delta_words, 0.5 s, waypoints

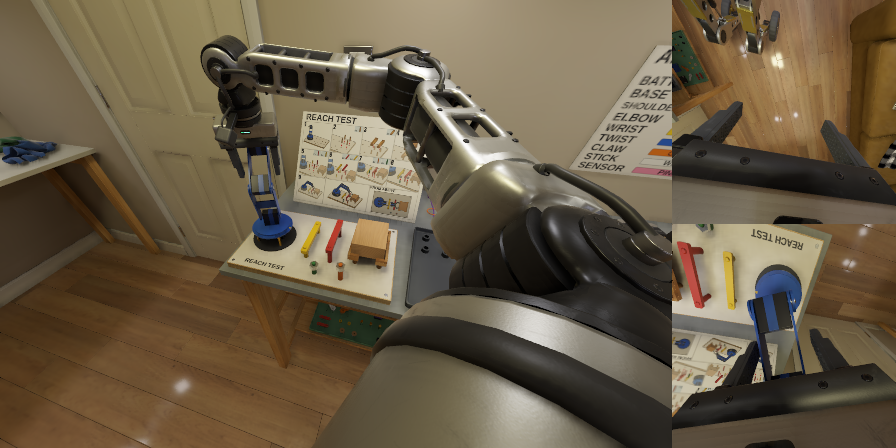R -177 236 477, -3 98 21, -99 0 -17, 70. L -364 111 -199, 0 100 0, -67 0 -75, 110. Base. Head -48 40. Camera 454, 0 64 77, 100 0 0

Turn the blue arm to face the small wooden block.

R up 1 tipaway 0 close 36 L right 0 B500500500
